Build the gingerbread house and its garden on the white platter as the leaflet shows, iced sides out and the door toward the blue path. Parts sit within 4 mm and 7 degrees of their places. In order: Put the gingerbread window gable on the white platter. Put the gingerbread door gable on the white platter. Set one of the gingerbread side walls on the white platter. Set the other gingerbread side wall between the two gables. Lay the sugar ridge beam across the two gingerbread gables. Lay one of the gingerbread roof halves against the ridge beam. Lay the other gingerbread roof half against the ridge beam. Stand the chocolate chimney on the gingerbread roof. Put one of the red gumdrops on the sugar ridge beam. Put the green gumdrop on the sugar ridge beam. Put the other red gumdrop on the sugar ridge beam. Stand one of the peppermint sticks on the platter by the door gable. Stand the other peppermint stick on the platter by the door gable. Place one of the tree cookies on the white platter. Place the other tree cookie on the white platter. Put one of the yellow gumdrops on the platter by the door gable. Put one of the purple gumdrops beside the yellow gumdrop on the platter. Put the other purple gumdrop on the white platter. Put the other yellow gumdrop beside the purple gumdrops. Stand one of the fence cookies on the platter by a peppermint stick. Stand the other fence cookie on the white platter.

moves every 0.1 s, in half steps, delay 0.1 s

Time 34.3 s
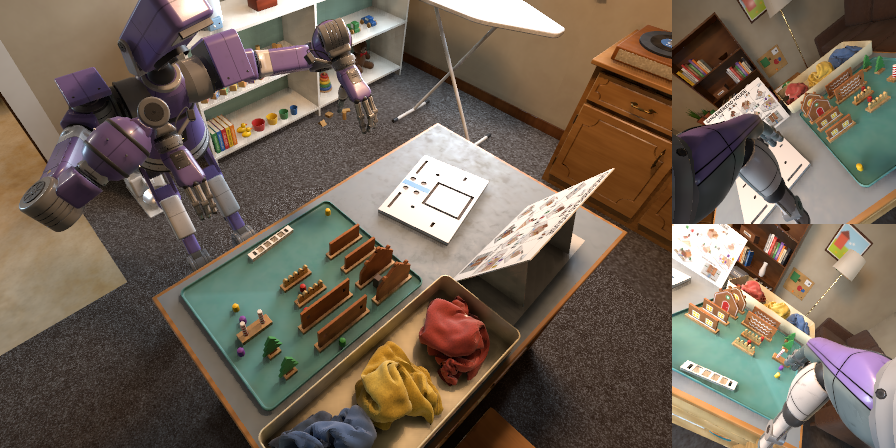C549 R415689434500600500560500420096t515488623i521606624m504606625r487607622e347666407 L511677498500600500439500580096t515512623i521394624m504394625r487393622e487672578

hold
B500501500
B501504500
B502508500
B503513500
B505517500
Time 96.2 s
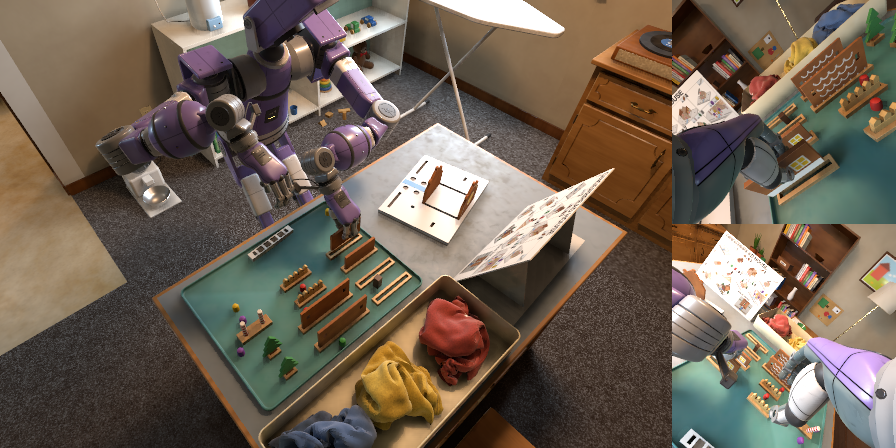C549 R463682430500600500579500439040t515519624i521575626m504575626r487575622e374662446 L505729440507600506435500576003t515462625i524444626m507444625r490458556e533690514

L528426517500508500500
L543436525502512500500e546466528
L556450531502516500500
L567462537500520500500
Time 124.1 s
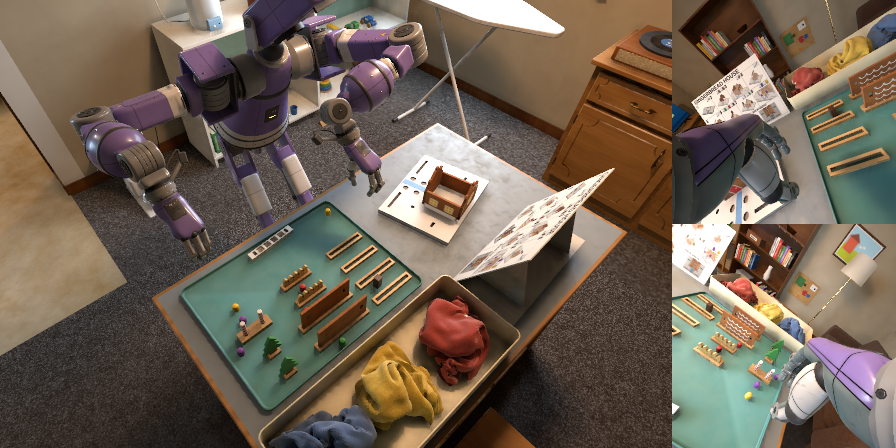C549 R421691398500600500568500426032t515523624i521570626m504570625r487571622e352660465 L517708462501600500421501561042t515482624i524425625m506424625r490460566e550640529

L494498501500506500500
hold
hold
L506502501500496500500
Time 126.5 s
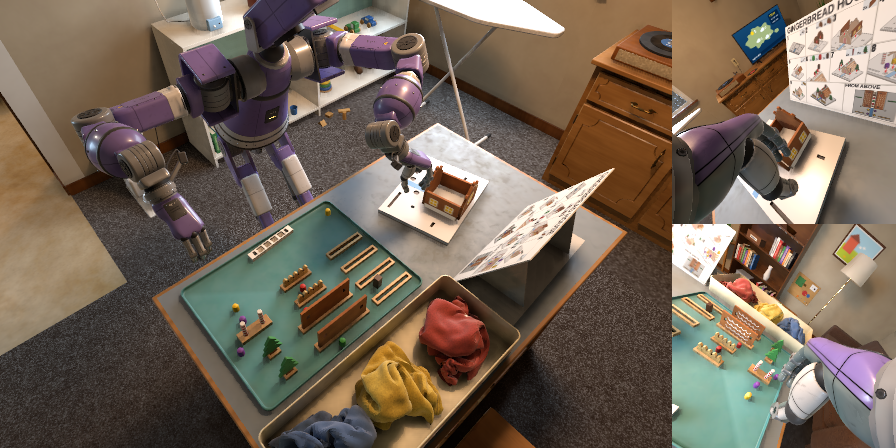C549 R421691398500600500568500426032t515523624i521570626m504570625r487571622e352661465 L557712466502600496407501463034t515478625i524429625m506429625r490460566e552647529

L544504503498466498500t500498500e493506491
L544504503498466500500
L542504501498468500500
L544508505500466500500m500501500
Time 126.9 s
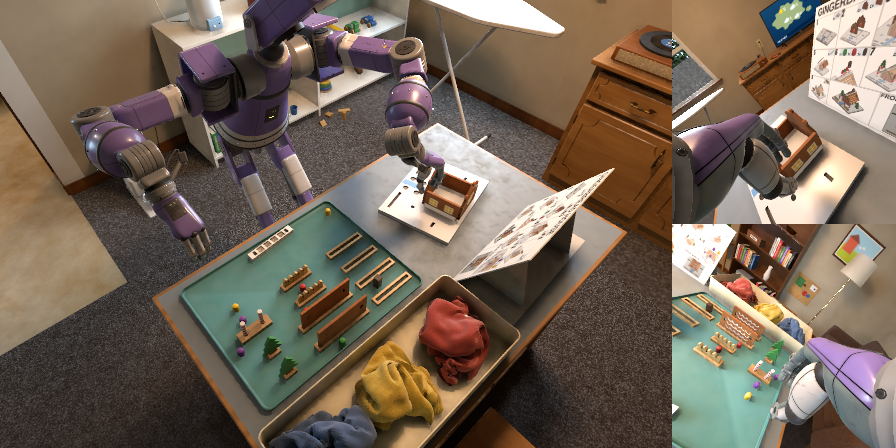C549 R421691398500600500568500426032t515523624i521570626m504570625r487571622e352660465 L567713466503600496419500441030t515475625i524431625m506430625r490460566e551649527

L544508505498466498500t500499500i500501500
L545518509498470498500m500501500
L542532513498476500500
L534540514500484500500
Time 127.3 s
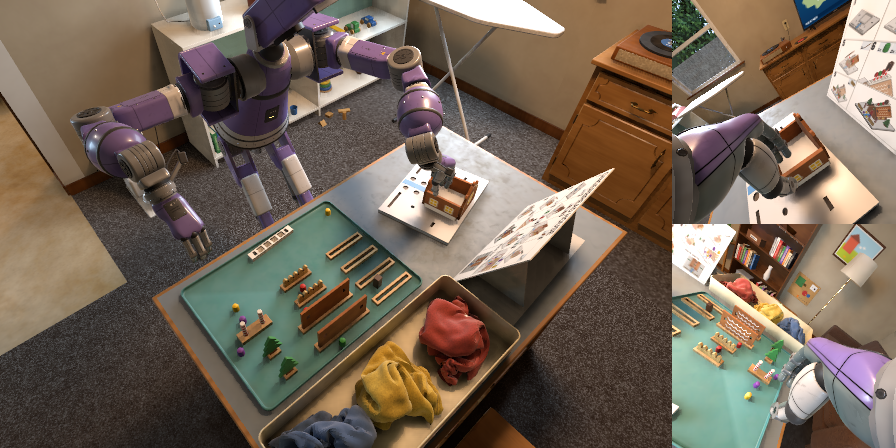C549 R421691398500600500568500426032t515523624i521570626m504570625r487571622e352660465 L576716468505600496435500424029t515475625i524431625m506431625r490460566e549654524

L523540510500492500500
L511530506
L506518503
L502508502
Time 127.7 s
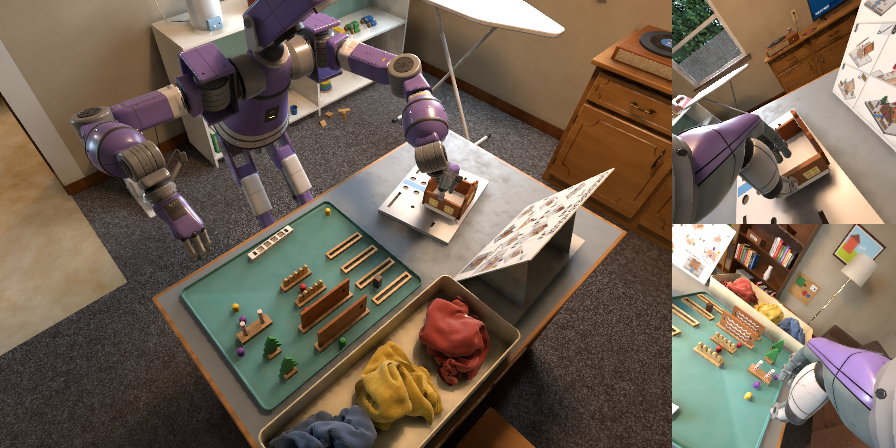C549 R421691398500600500568500426032t515523624i521570626m504570625r487571622e352660465 L580723470505600496440500420028t515475625i524432625m506431625r490460566e549659523

hold
L500500500
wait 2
L500504500m500501500
L502510500t500499500i500501500
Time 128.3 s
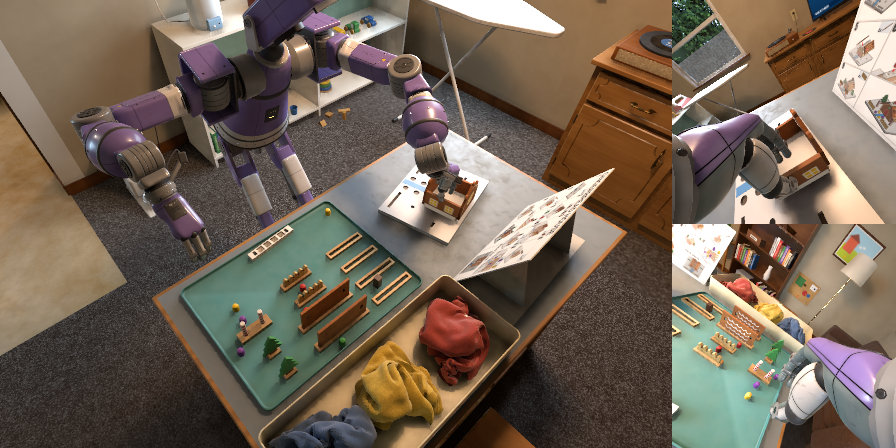C549 R421691398500600500568500426032t515523624i521570626m504570625r487571622e352660465 L581724470505600496439500420028t515475625i524432625m506431625r490460566e550660524

L500520500500500498500t500495499i500502500m500501500
L500526500t500498500m500502500
L500530500t500496499i500502500e497510495
L502530502t500501500
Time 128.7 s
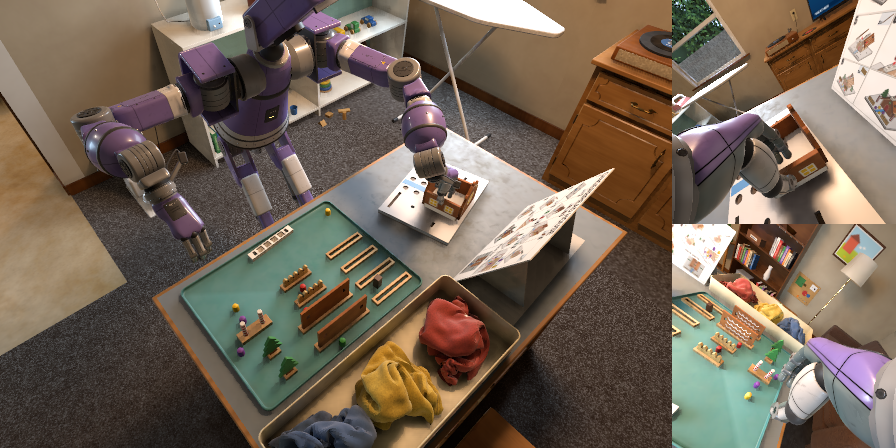C549 R421691398500600500568500426032t515523624i521570626m504570625r487571622e352660465 L581728470506600496439500420024t515472624i524433625m506433625r490460566e549662523

L502526500
L502522500
L500516498
L500510498
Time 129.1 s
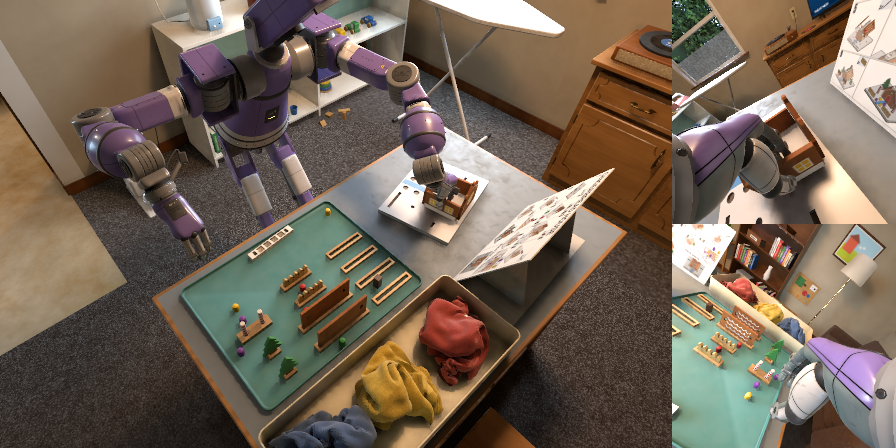C549 R421691398500600500568500426032t515523624i521570626m504570625r487571622e352661465 L581734470506600496439500420023t515472624i523434625m506434625r490460566e549665522

hold
hold
Lt500498500i500503500m500502500
Lt500496500i500505500m500504500
Li500505500m500504500
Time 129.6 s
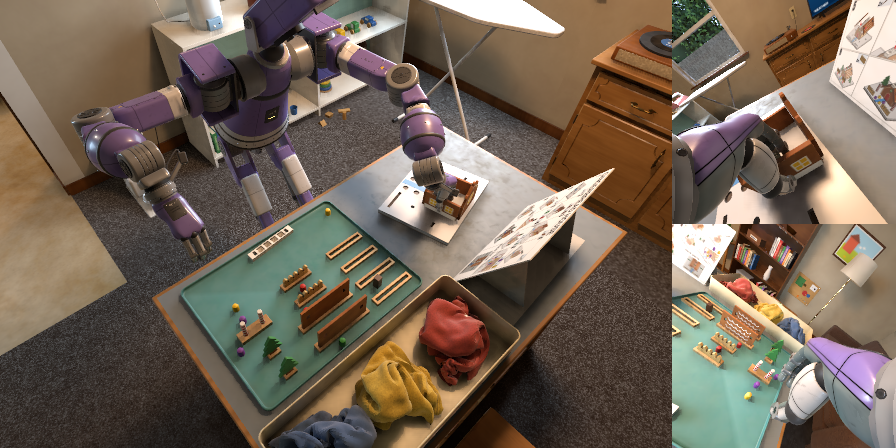C549 R421691398500600500568500426032t515523624i521570626m504570625r487571622e352661465 L581734470506600496439500420023t515472624i524435625m506434625r490460566e548665522

Lt500496500i500505500m500504500
Lt500497500i500505500m500504500
Lt500497500i500505500m500504500
Lt500497500i500506500m500505500
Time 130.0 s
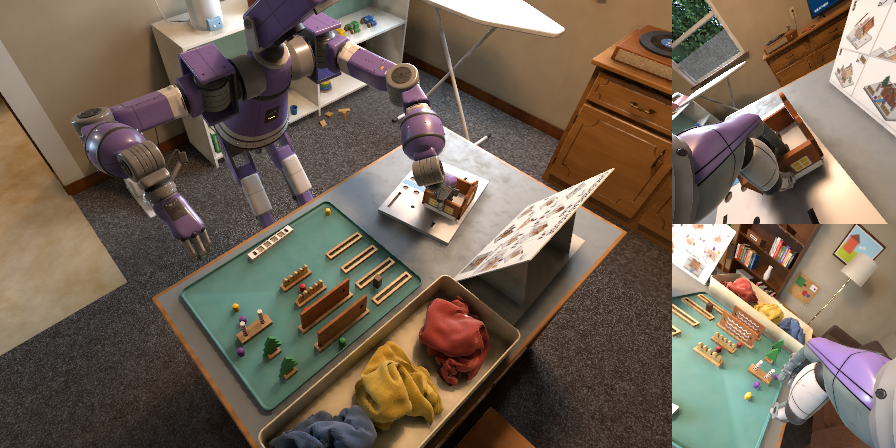C549 R421691398500600500568500426032t515523624i521570626m504570625r487571622e352661465 L581734470506600496439500420012t515467624i524441626m506439625r490460566e548665522

Lt500496500i500506500m500505500
Lt500498500i500503499m500505500
Lt500501500i500500499m500505500
Lt500498499i499503499m500500499
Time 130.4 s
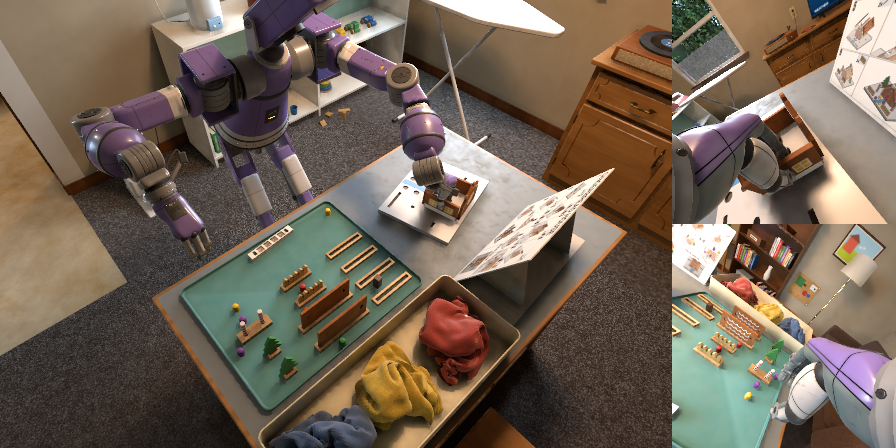C549 R421691398500600500568500426032t515523624i521570626m504570625r487571622e352661465 L581734470506600496439500420006t515466625i524446626m506445625r490460566e548665522

Lt501490497i499506498m500502498r500500499
Lt501483495i498509497m499504497r500500497
Lt502481494i498510497m499507497
Lr500500497
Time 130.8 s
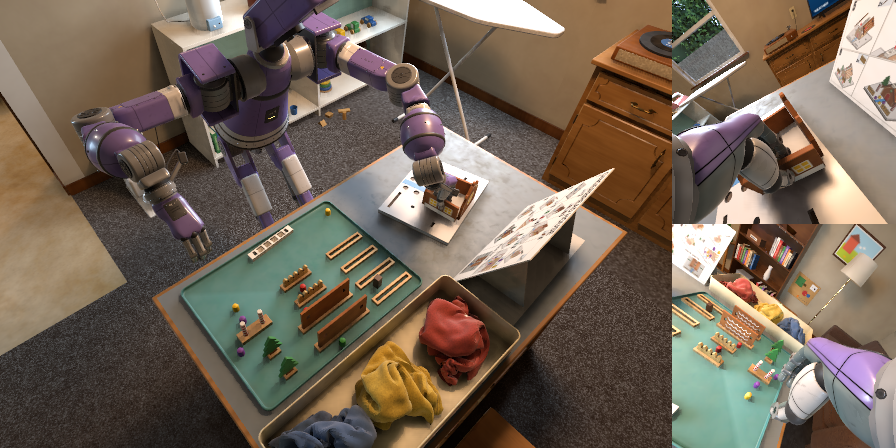C549 R421691398500600500568500426032t515523624i521570626m504570625r487571622e352661465 L581734470506600496439500420004t515465624i524447625m506445625r490460565e548665522

Li497510496m500508496r500500497
L500498500
L500496500498500500500r500500497
L500494498496498501500
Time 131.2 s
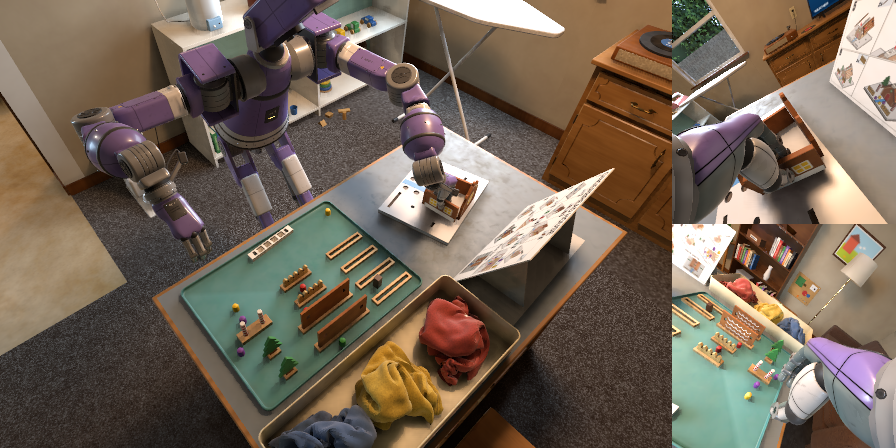C549 R421691398500600500568500426032t515523624i521570626m504570625r487571622e352661465 L581734470506600496439500420003t515464624i524447626m507445625r490459561e548665522

L498496498493496505500r500499497
L496498497491496507500
L496498499491496507500
L498498500493496505500r500499498
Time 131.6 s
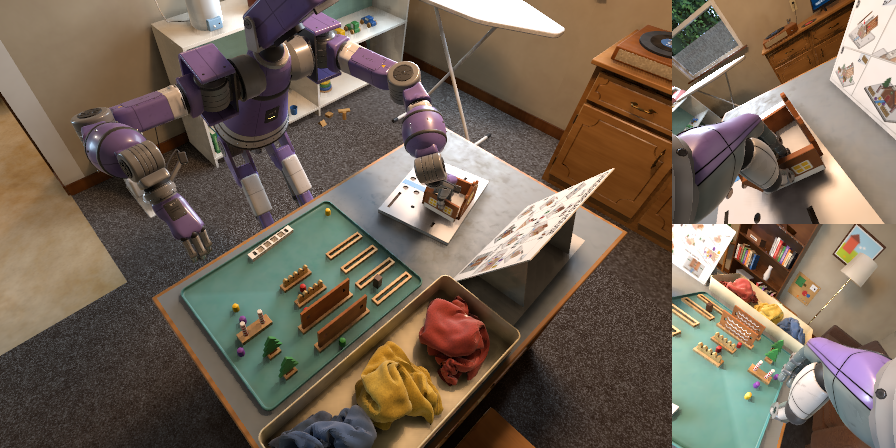C549 R421691398500600500568500426032t515523624i521570626m504570625r487571622e352661465 L581734469503600492441495419003t515464624i523447626m507445625r490459558e550665524

L498498500495498505500
hold
hold
hold
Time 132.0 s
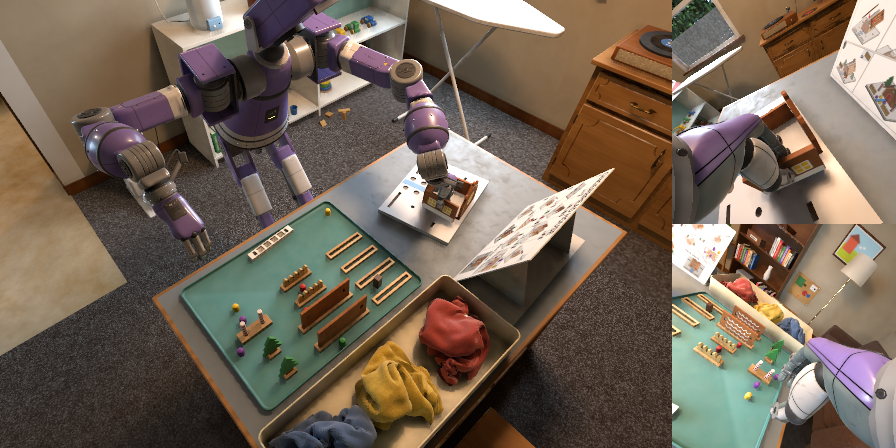C549 R421691398500600500568500426032t515523624i521570626m504570625r487571622e352661465 L580733469500599488443490419003t515464624i523447626m507445625r490458556e551664525

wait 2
L500500500500498500500
L500500500498496500500
L500500500498494500500
L502500502498492502500
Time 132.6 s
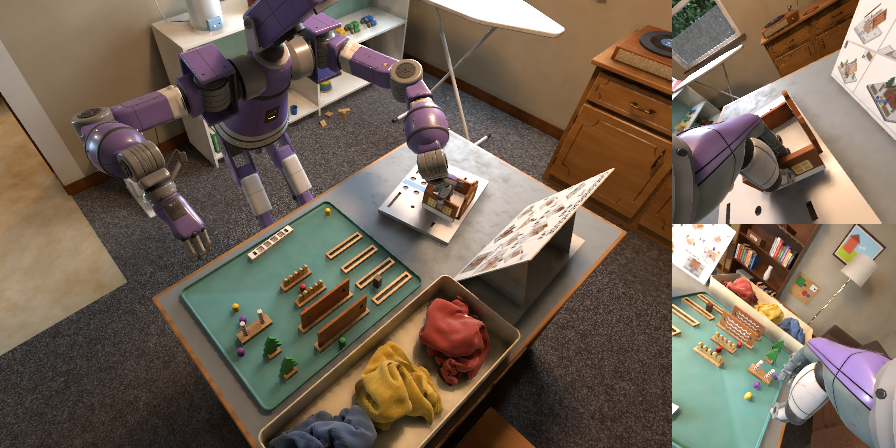C549 R421691398500600500568500426032t515523624i521570626m504570625r487571622e352661465 L580733469500599487444489418003t515464624i523447626m507445625r490458556e551664525

L502500502498492502500
L501500504498492502500
L501500504498492502500
L503502505498494502500
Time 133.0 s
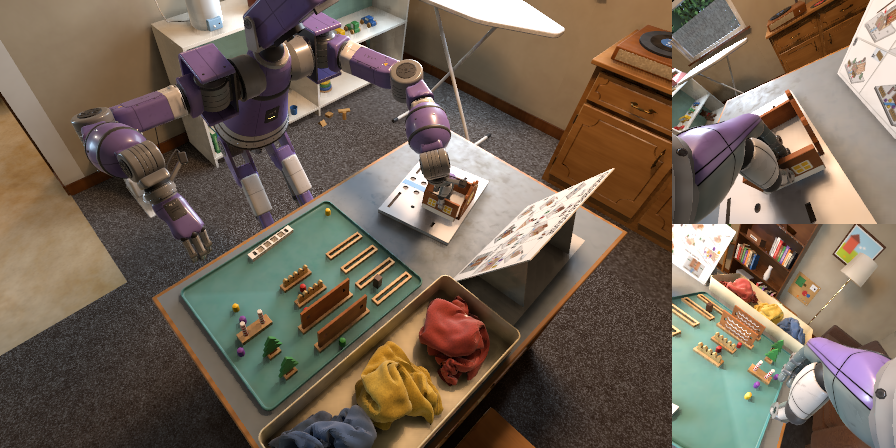C549 R421691398500600500568500426032t515523624i521570626m504570625r487571622e352661465 L580733470500599485449487415003t515464624i523447626m507445625r490458556e551665525

L505502507t504483494i498510496r500499500
L505502507
L505500507
L505500507
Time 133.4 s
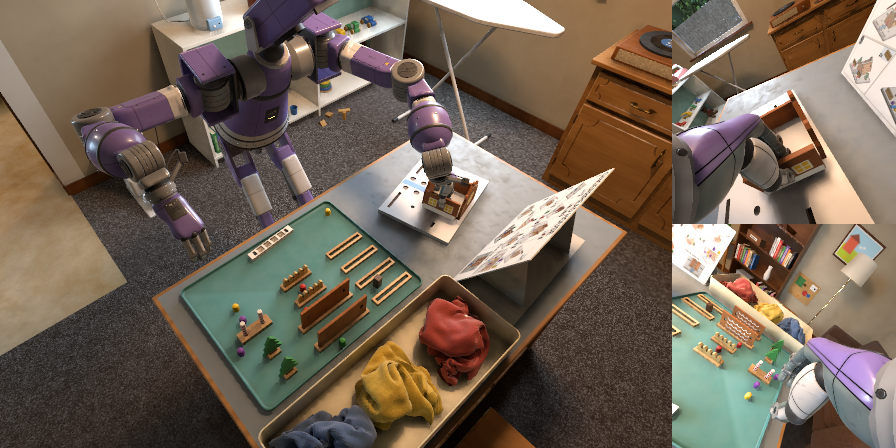C549 R421691398500600500568500426032t515523624i521570626m504570625r487571622e352661465 L581734471500599485451486414003t515464624i524448626m507446625r490457556e552665527

L505502507498500502500
L505504507
L505504509
L505502509
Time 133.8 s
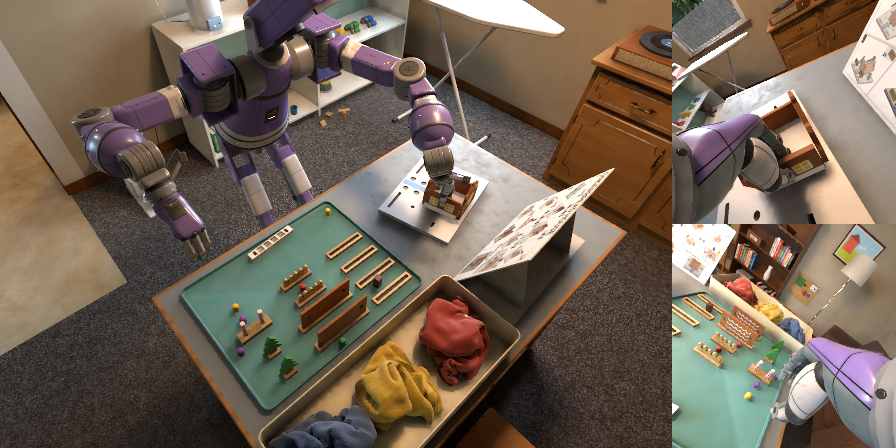C549 R421691398500600500568500426032t515523624i521570626m504570625r487571622e352661465 L582734472499599484451485414003t515464624i524448626m507446625r490457556e553665529

L505502507
L505502507
L505504507
L505502505
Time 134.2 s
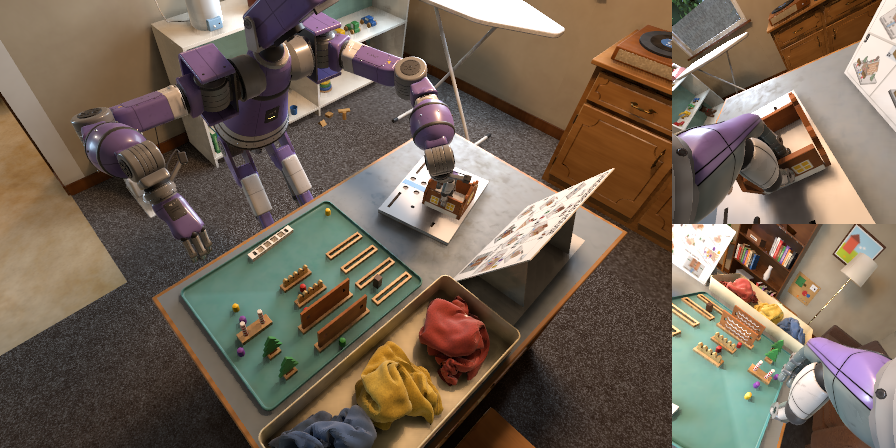C549 R421691398500600500568500426032t515523624i521570626m504570625r487571622e352661465 L583735474499599484451485414003t515465624i524448626m507446625r490457556e554665530

L504502503502500498500
L500500498507498495500
L497502495507500495500
L497502495507500495500
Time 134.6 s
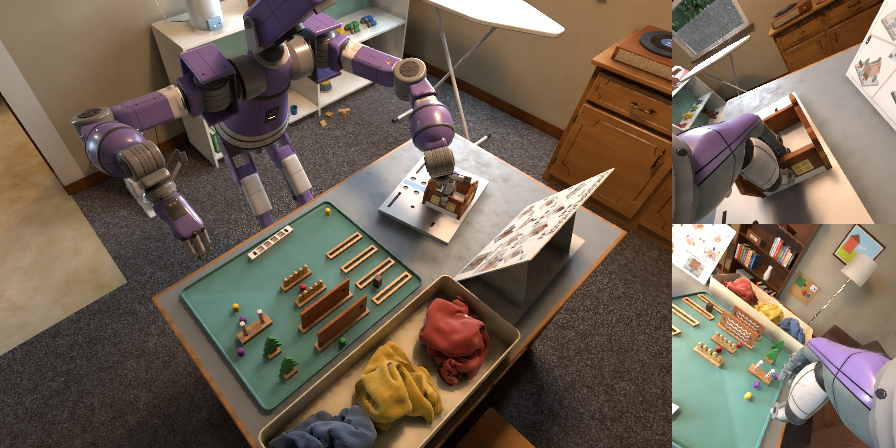C549 R421691398500600500568500426032t515523624i521570626m504570625r487571622e352661465 L583735474501599486451489413003t515464624i524448626m507445625r490457556e554666529

L497502495507500493500
L497502495509500493500
L497504495509500495500
L495506495507500495500
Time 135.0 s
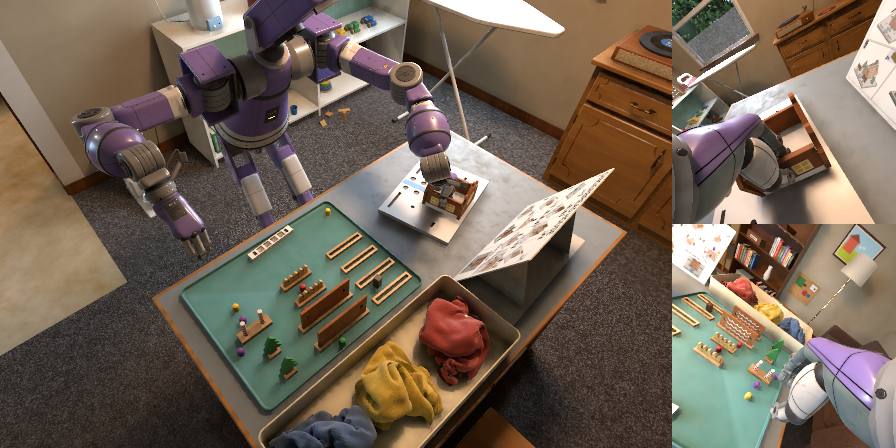C549 R421691398500600500568500426032t515523624i521570626m504570625r487571622e352661465 L583736473505600492451495413003t515464624i524448626m507445625r490457556e551667525

L495508495505500495500
L496508497
L498508498502500498500
L500506498
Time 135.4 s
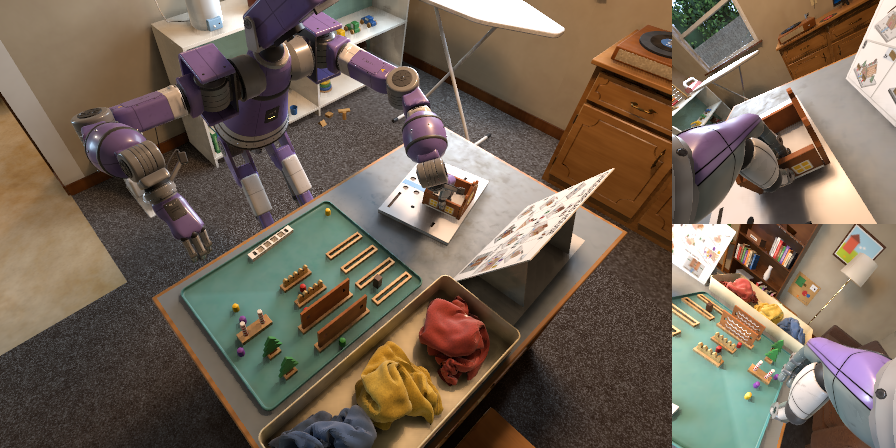C549 R421691398500600500568500426032t515523624i521570626m504570625r487571622e352661465 L582737473508600495451499413003t515464624i524448626m507445625r490457556e549668522

hold
L500504500i497511495m499507497
hold
hold
L500500500
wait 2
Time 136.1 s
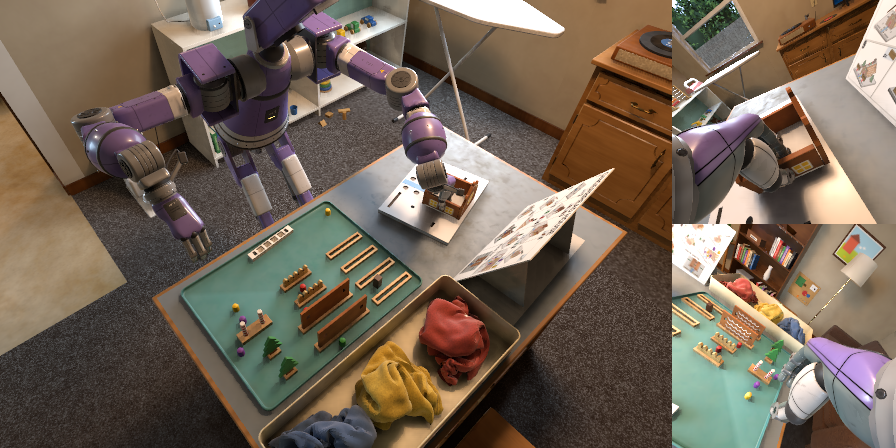C549 R421691398500600500568500426032t515523624i521570626m504570625r487571622e352661465 L582737473508600496451500413003t515465624i524448625m506446625r490457556e548669522

hold
Lt502490497i498507498m500504498
Lt500498500i500501500m500501500
Lt500501500i500499500m500499500
Lt500501500i500498500m500498500
Lt500502500i500498500m500498500
Lt500502500i500497500m500497500
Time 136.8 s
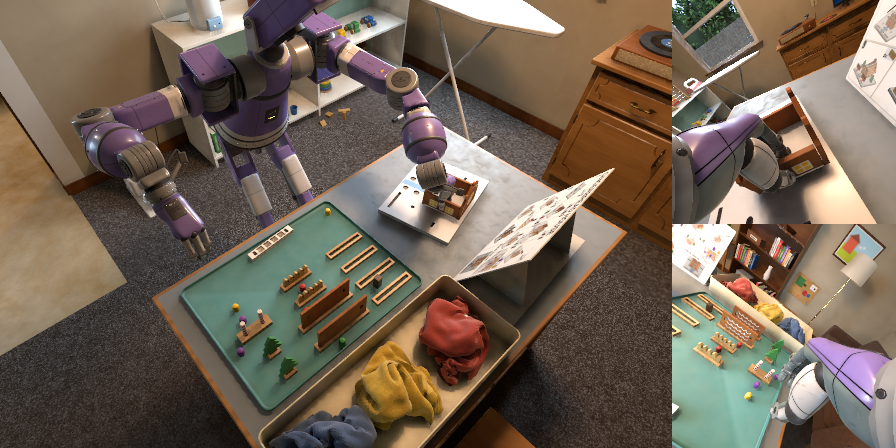C549 R421691398500600500568500426032t515523624i521570626m504570625r487571622e352661465 L582737473508600496451500413007t515467625i525446626m507444625r490457556e548669522

Lt500507500i500489500m500492500r500501503
Lt500508500i500486500m500490500r500501505
Lt500505499i499490499r500501505
Lr500501506
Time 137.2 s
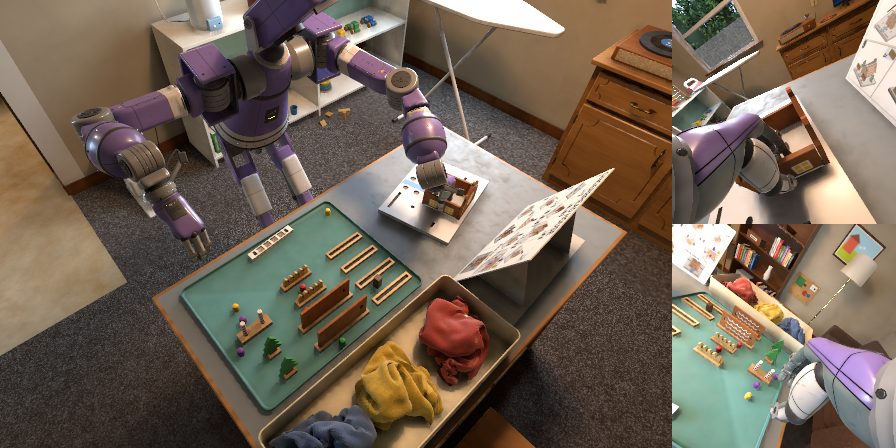C549 R421691398500600500568500426032t515523624i521570626m504570625r487571622e352661465 L582738473508600496451500413024t515474625i525434626m507435625r490458559e548669522

Lm500498500r500501505
Lr500501504
Lt500500501r500501502
hold
hold
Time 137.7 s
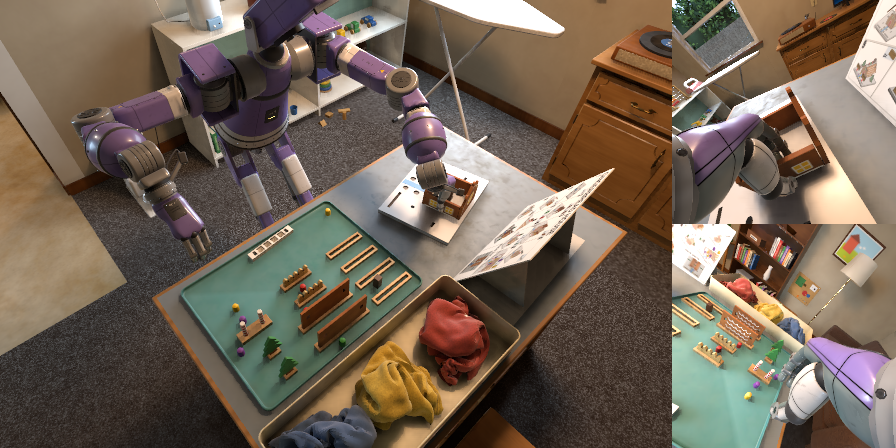C549 R421691398500600500568500426032t515523624i521570626m504570625r487571622e352661465 L582738473508600496451500413027t515474624i524432625m507432625r490460565e548669522

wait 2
L500492500t500501500
L500482500t500502500i500499501m500499500
L500462500
L498442498i500498500m500498500
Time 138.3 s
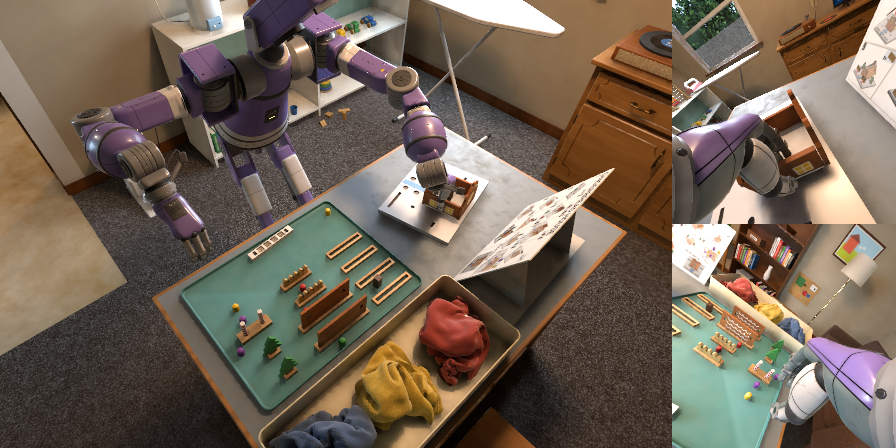C549 R421691398500600500568500426032t515523624i521570626m504570625r487571622e352661465 L582736473508600496451500413028t515475625i524432625m507432625r490460566e548668522

L494428489
L483424477
L467432464502506500500
L456446458502512500500t500501500
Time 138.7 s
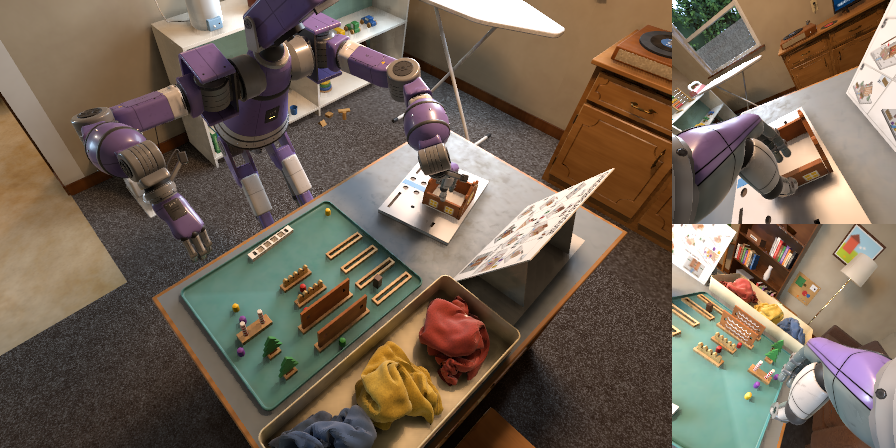C549 R421691398500600500568500426032t515523624i521570626m504570625r487571622e352661465 L581722470508600495451500413031t515476625i524430625m507430625r490460566e548661522

L451466466502522500500e484472485
L452482482502528500500i500499500m500499500
L454492495502532500500t500501500e508470511
L456494497502534500500
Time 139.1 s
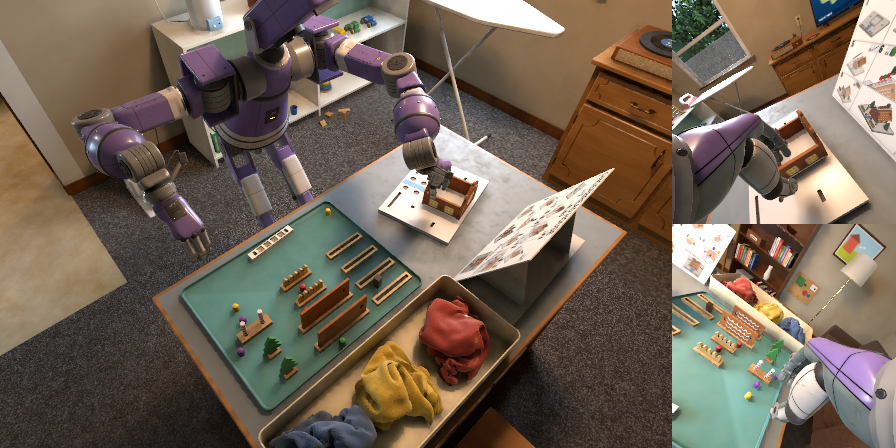C549 R421692398500600500568500426032t515523624i521570626m504570625r487571622e352661465 L571714464507600496439501421032t515476625i524430625m507430625r490460566e545655519

L458500497502534500500e506474511
L458502497502532502500t500501500i500499500m500499500
L460498496502532502500
L460498496502532502500t500501500
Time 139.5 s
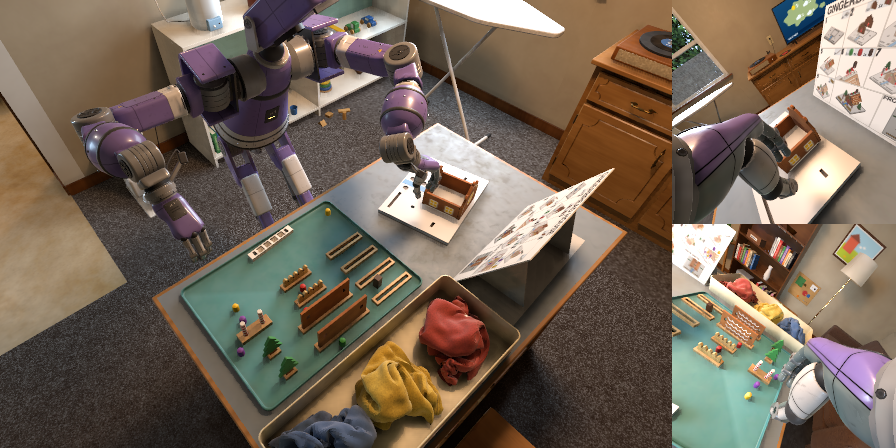C549 R421691398500600500568500426032t515523624i521570626m504570625r487571622e352661465 L561713463506600496421502439033t515477625i524429625m507429625r490460566e547650522

L458498495502534500500
L458500495502534500500t501501500i500499500m500499500
L458502495502532500500
L456500497502532500500t500501500e499488504
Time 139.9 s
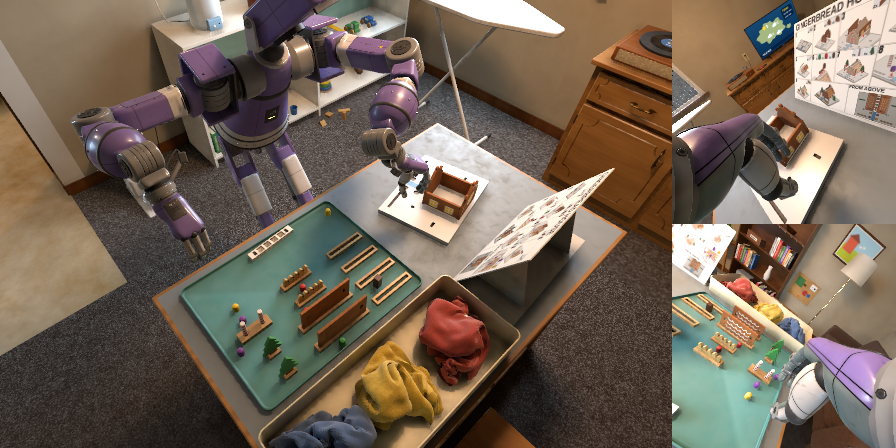C549 R421691398500600500568500426032t515523624i521570626m504570625r487571622e352661465 L553713462505600496408502460035t515478625i524428625m507428625r490460566e548648524

L458500497502534502500t500501500
L460500498502534502500t500501500i500499500m500499500
L460498498502532500500
L460500498504532501500t500501500e498488502
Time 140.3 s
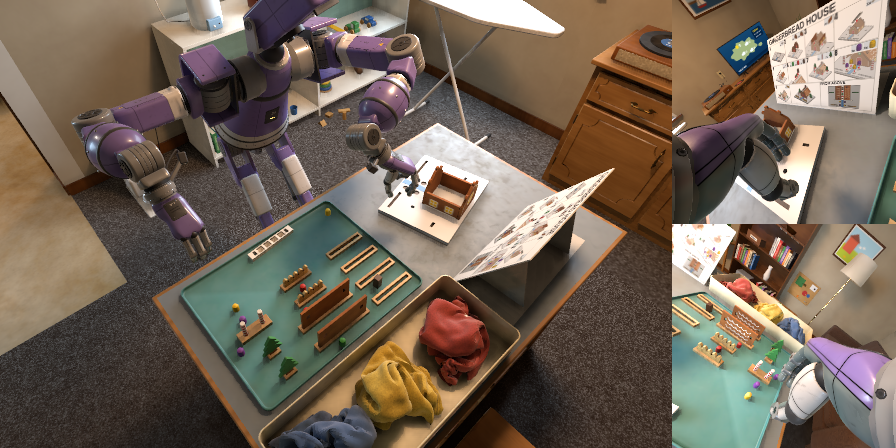C549 R421691398500600500568500426032t515523624i521570626m504570625r487571622e352661465 L545713461503600496402502481037t515479625i524427625m507427625r490460566e548646525

L458502497502532500500
L458502499502532500500t500501500i500499500
L458502499502534502500t500501500
L460498498502534502500t500501500m499499500
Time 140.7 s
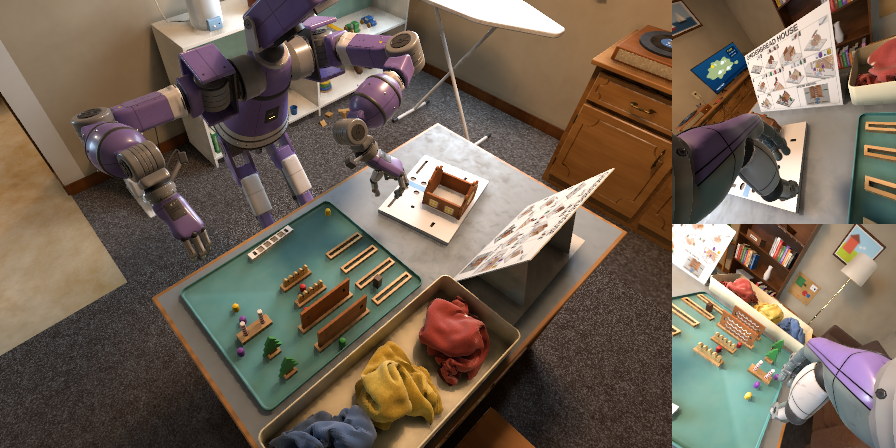C549 R421691398500600500568500426032t515523624i521570626m504570625r487571622e352661465 L535713461503600497400503508038t515480625i524426625m507426625r490460566e547644525

L460500498502532500500t500501500e496490499
L458502497502534500500t500501500i500499500m500499500
L458500497502534500500
L460500498502532502500t500501500m500499500
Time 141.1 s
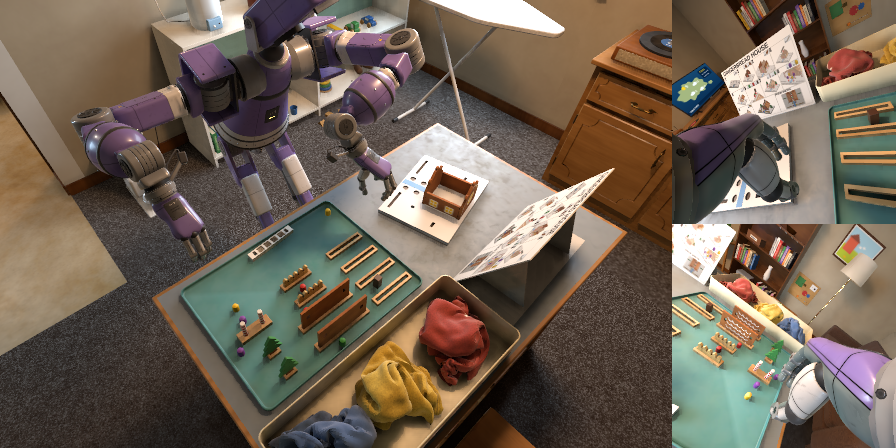C549 R421691398500600500568500426032t515523624i521570626m504570625r487571622e352661465 L526713460501600498405502532040t515481625i524425625m506425625r490460566e547642525

L462498498502532502500
L462498496502532500500t500501500m500499500
L462496496502532500500e494490499
L464498498502528500500
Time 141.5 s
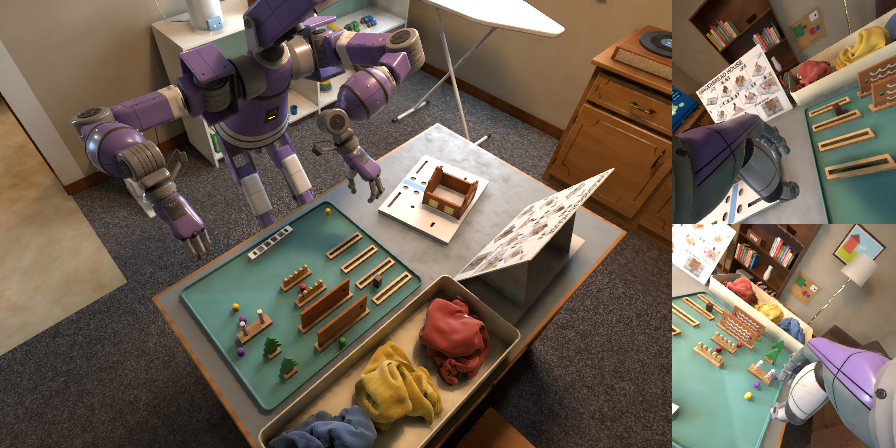C549 R421691398500600500568500426032t515523624i521570626m504570625r487571622e352661465 L517713460501600499416501554042t515481625i524425625m506424625r490460566e547642525

L472498499502522500500
L476498498500518502500t500501500i500499500
L484500499500512502500
L490500498500506500500
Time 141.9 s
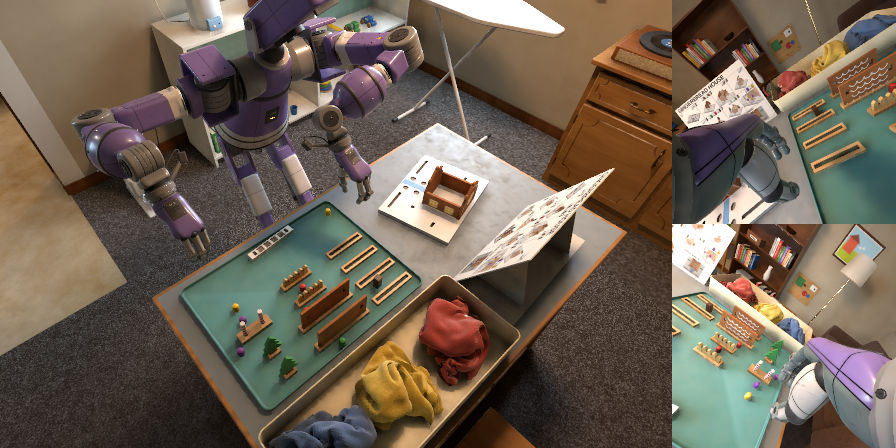C549 R421691398500600500568500426032t515523624i521570626m504570625r487571622e352661465 L511712459501600500426500567042t515482625i524425625m506424625r490460566e546641525

L496500499500502500500
hold
hold
hold
B501495500
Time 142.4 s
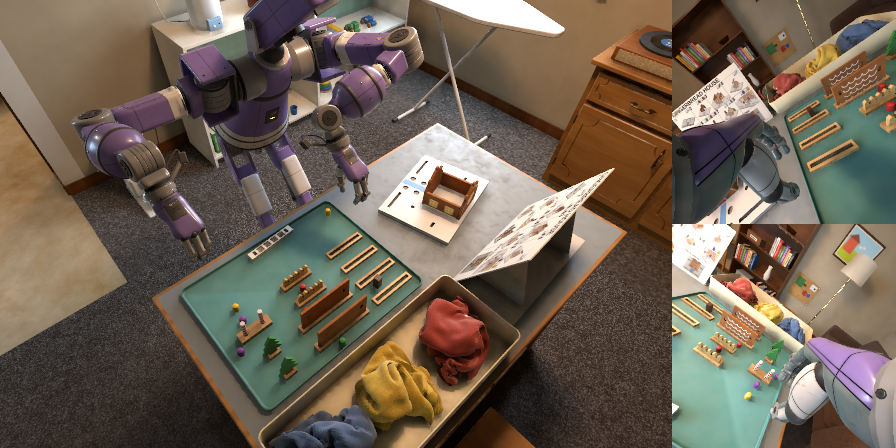C549 R421691398500600500568500426032t515523624i521570626m504570625r487571622e352661465 L509712459500600500429500570043t515482625i524424625m506424625r490460566e546641524

B503488500
B504479500
B505473500
B506470501
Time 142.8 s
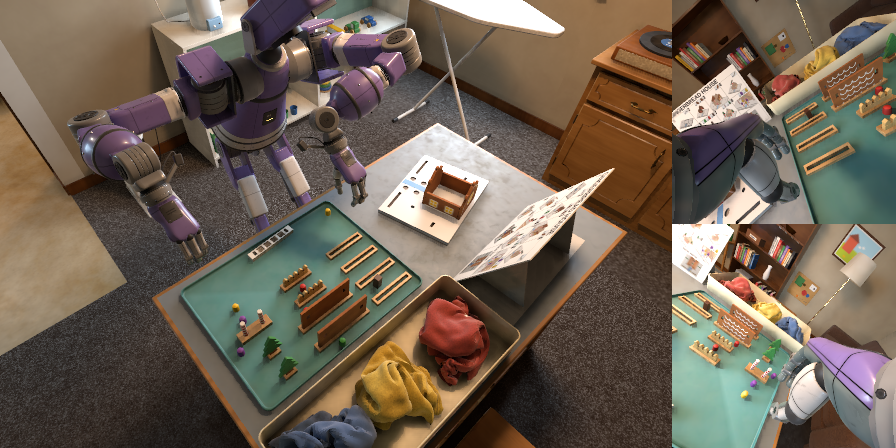C549 R418691394500600500568500426032t515523624i521570626m504570625r487571622e349661461 L507712456500600500429500570043t515482625i524424625m506424625r490460566e543641521

B507469501
B506472500
B505478500
B503487500
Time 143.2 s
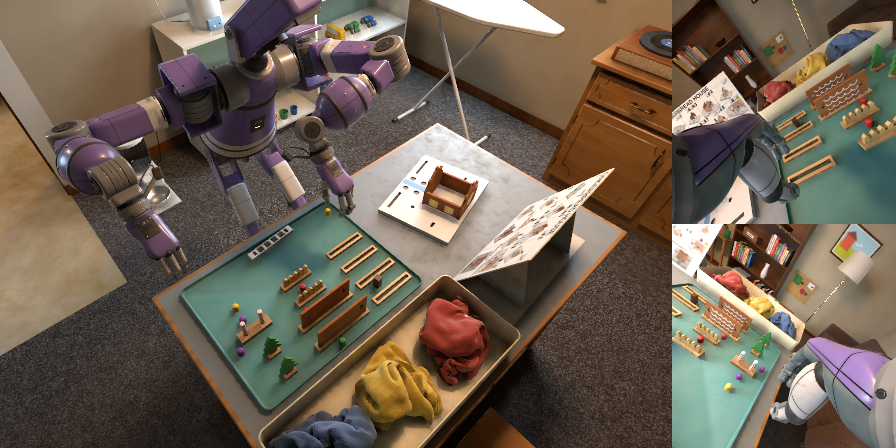C549 R409692384500600500568500427032t515523624i521570626m504570625r487571622e341661451 L498712446500600500428500570043t515482625i524424625m506424625r490460566e534641511

hold
hold
hold
hold
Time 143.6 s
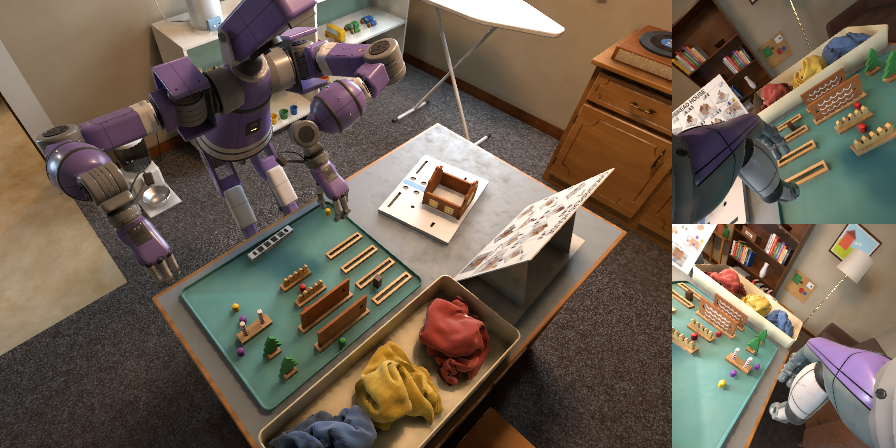C549 R407691382500600500568500427032t515523624i521570626m504570625r487571622e338661449 L496712444500600500428500570043t515482625i524424625m506424625r490460566e532641509

hold
hold
hold
L492502501
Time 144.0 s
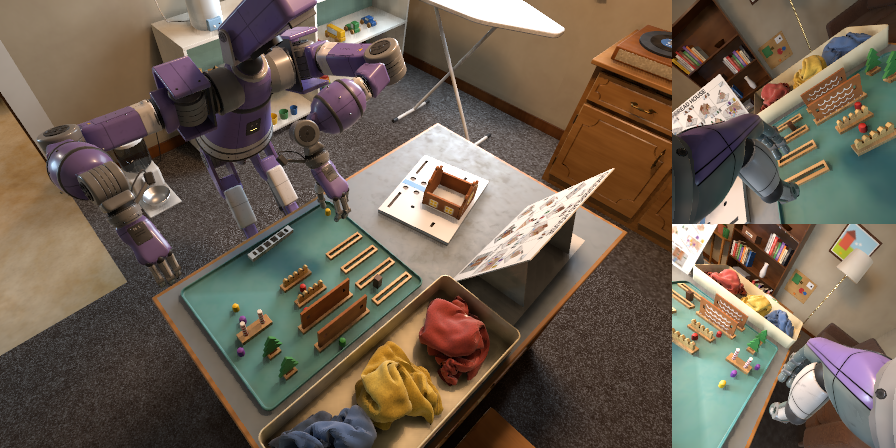C549 R407691382500600500568500427032t515523624i521570626m504570625r487571622e338661449 L496712444500600500428500570043t515482625i524424625m506424625r490460566e532641509

L480508499t500499500i500501500
L464514496
L450520496i499500500
L436526496502500498500i500501500m500501500
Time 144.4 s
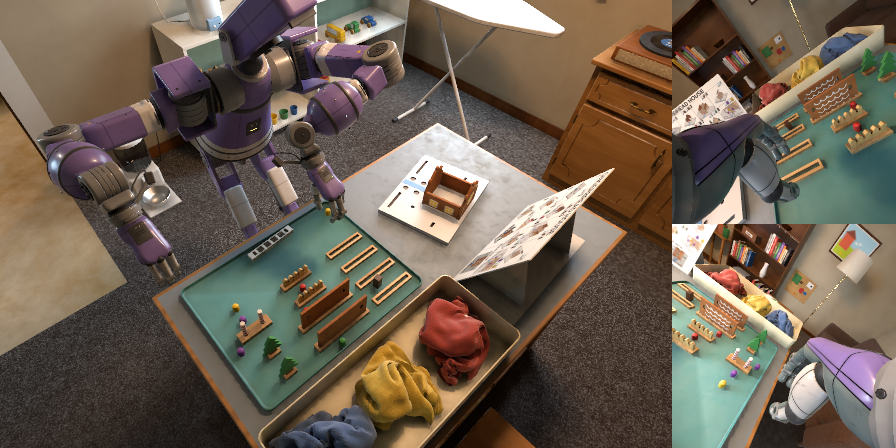C549 R407691382500600500568500427032t515523624i521570626m504570625r487571622e338661449 L492714443500600500429500570043t515482625i524424625m506424625r490460566e530642506

L428530494t500498500i500502500m500502500e444514446
L424532494t501495499m500502499
L426532494500500498500t500498500m500502500
L426532496t500497500i500501500m500502500e447544455
